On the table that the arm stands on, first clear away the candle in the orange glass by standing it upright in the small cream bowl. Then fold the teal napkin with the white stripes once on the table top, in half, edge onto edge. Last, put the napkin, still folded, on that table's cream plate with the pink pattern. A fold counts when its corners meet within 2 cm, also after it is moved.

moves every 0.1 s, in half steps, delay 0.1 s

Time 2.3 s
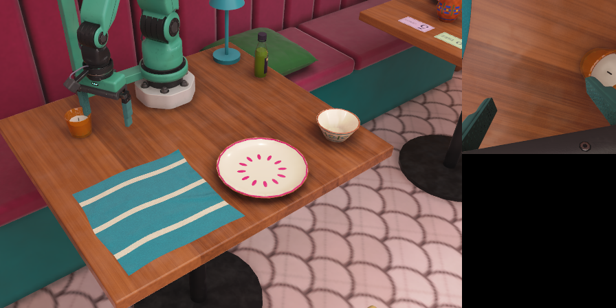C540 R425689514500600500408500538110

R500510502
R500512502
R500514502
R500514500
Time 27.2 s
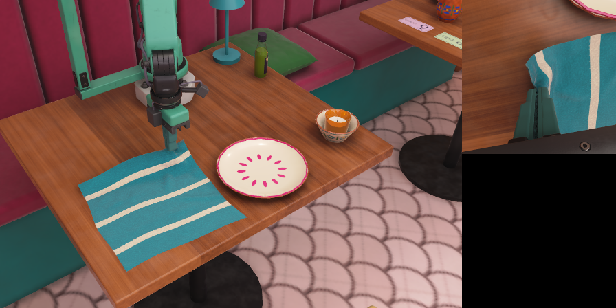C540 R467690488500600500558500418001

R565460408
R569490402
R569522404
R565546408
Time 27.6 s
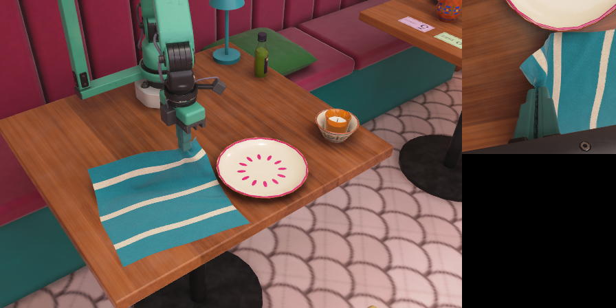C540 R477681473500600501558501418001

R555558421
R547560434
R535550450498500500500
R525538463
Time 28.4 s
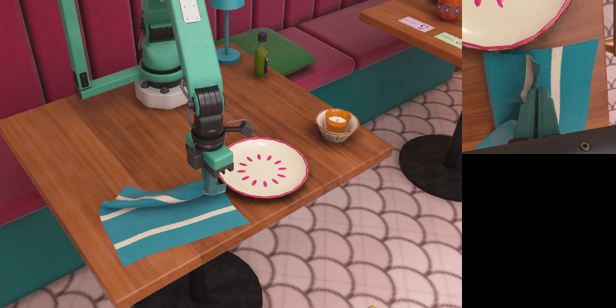C540 R490694455500600500558500419001

hold
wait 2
R508510489500504500500
R519522476500510500500
R529536464500514500500
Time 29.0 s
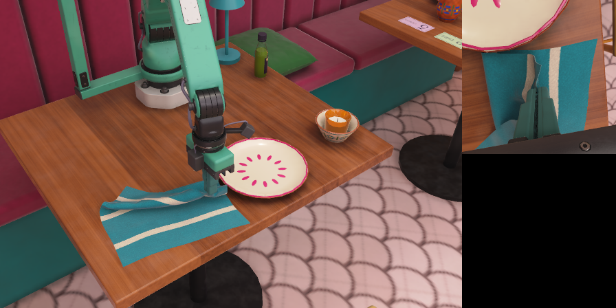C540 R491695454500600500557500418001

R536544454500518500500
R536544454500518500500
R534540458500518500500
R527530467498514500500
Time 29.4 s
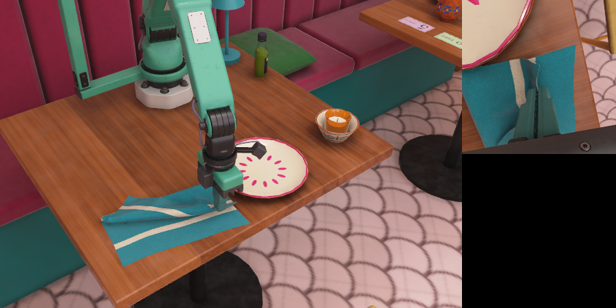C540 R497702447500600501549501413001

R517522476498512500500
R510514485
hold
hold
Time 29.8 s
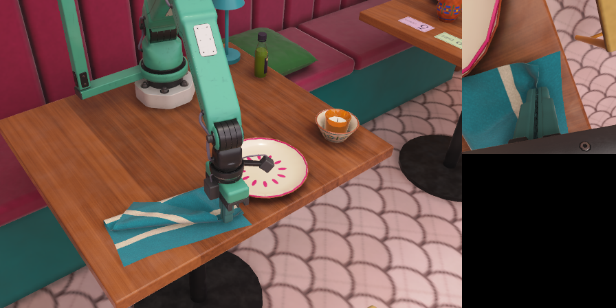C540 R499705443500600500543500410001

hold
hold
R503492492
R506486487
R509488479
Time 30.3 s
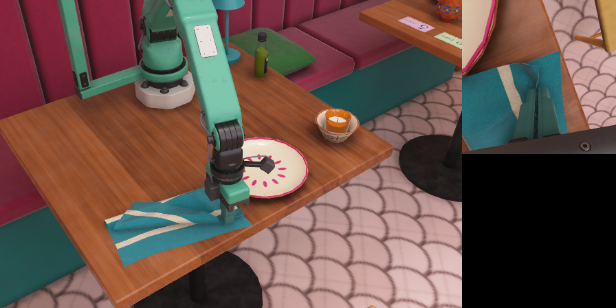C540 R500705442500600500543500410001

R509496475
R509506477
R507512481
hold
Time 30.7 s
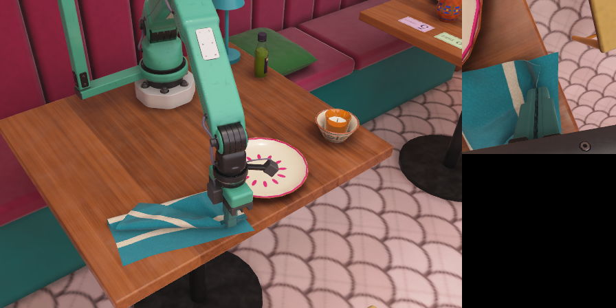C540 R501704439500600500543500410001

hold
hold
hold
R497484508500502500500
R496466516500506500500
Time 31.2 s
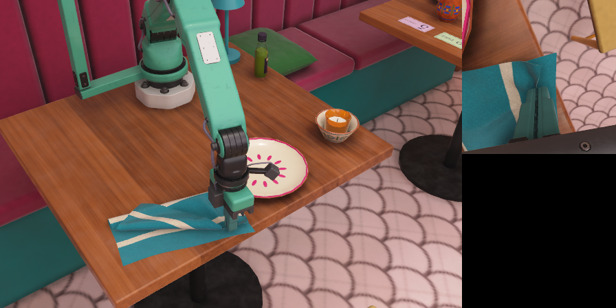C540 R502705438500600500543500410001

R492442527500508500500
R490428533500510500500
R487420537500512500500
R487422537500512500500
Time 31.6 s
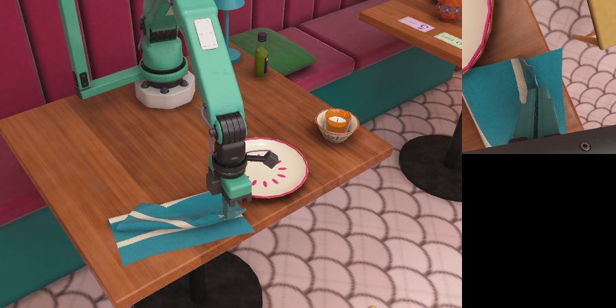C540 R501698441500600500540500408001

R490432531502510500500
R493448525
R496468516502504500500
hold
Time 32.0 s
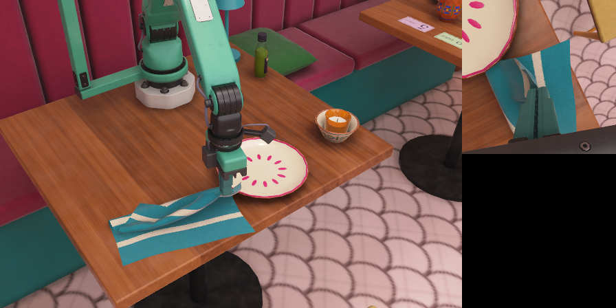C540 R499686447500600500535500406001

R500496502
hold
hold
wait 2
R503498490
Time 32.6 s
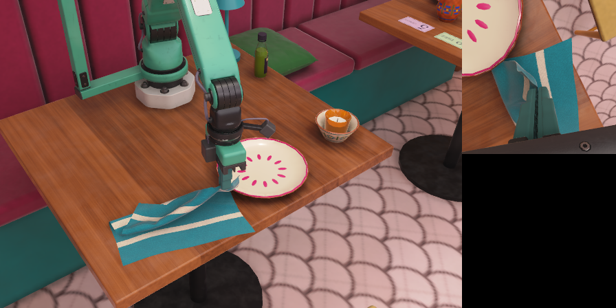C540 R498684448500600500534500406001

R507498479
R510504469
R513516465
R513534463
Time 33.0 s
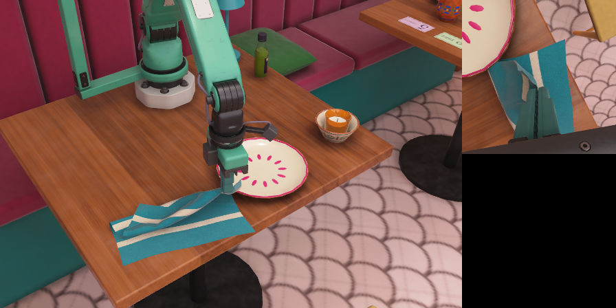C540 R500684444500600500534500406001

R513552461
R513566463
R513572465
R510570471
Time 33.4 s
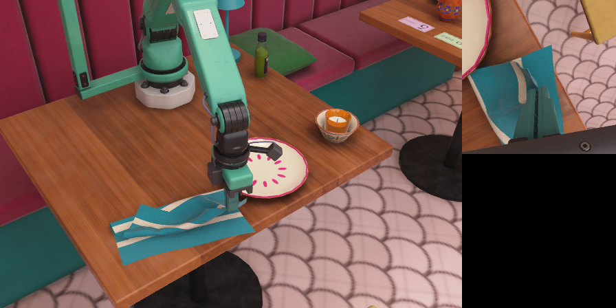C540 R502693438500600501534501406001

R509566477
R506554485
R503542490
hold
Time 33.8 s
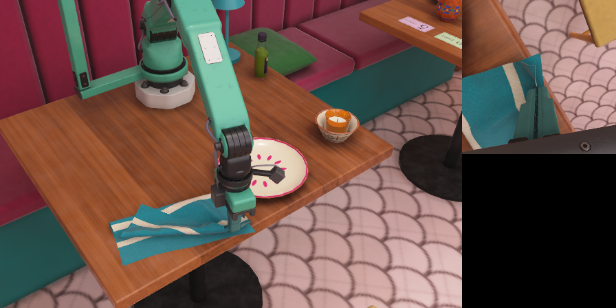C540 R503703434500600500534500406001

R500512498
hold
hold
hold
R500500500500500500511
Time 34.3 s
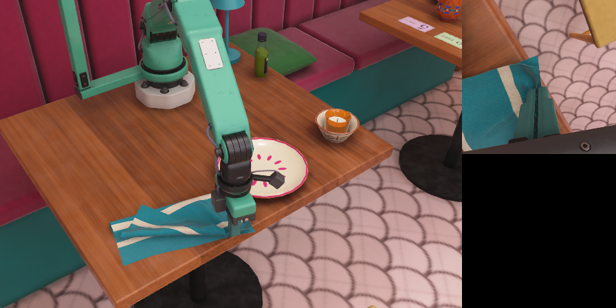C540 R503705434500600500534500406001

R500498500500500500515
hold
R500494500
R500478500
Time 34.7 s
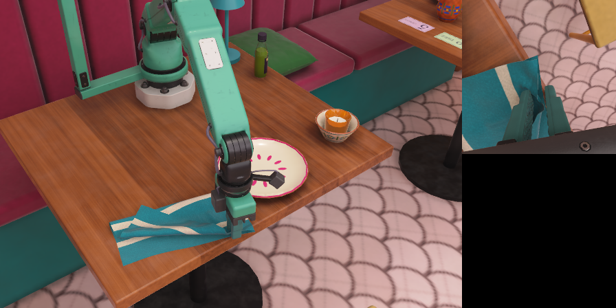C540 R503705434500600500534500406016

R496460501
R477438507
R451430516
R418444527500498500500
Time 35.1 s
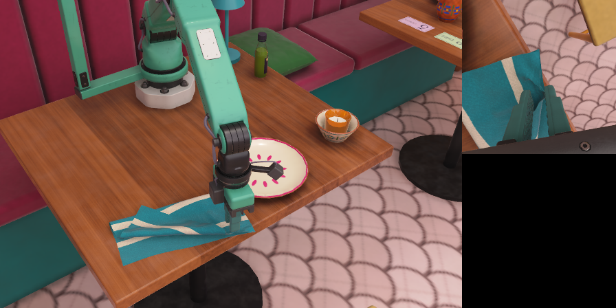C540 R501698435500600500534500406016

R393468534500498500503
R378490540500496500500
R371500543500496500506
R369506543
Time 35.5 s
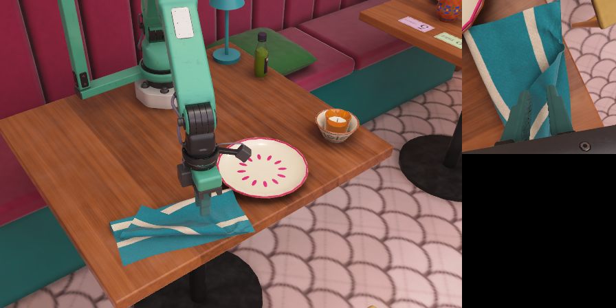C540 R484693440500600500535500406022

R371506543500496500500
R384506539
R401504533
R424504524
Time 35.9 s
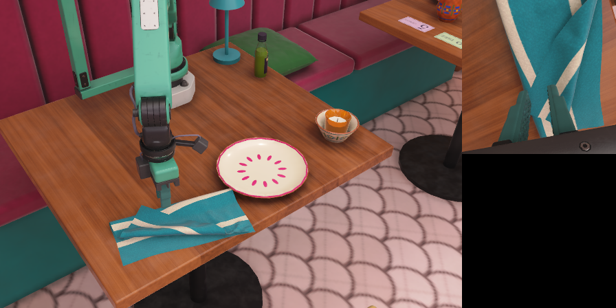C540 R464694447500600499537500407022

R445502517500498500503
R468502512
hold
hold
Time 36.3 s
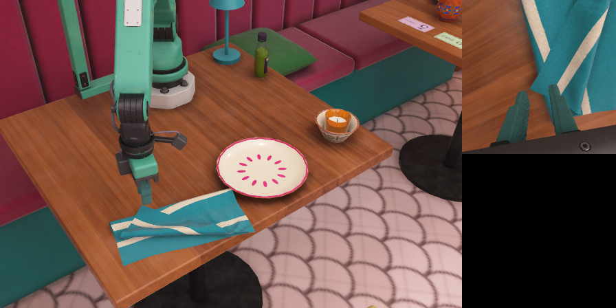C540 R455694450500600499538500407025

hold
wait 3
R495518505502502500497
R492538511
R490554513500504500500
